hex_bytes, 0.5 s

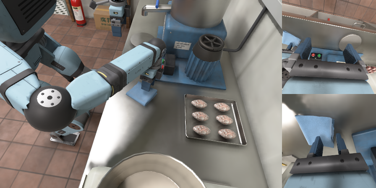R 56 544 461, -9 98 -18, 44 21 88, 40. L -77 403 674, 0 100 0, 14 0 99, 94. Camera 576, 4 80 60, 100 -5 0

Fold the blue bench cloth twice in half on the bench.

81A7988738057F47EA929800800800800800800000
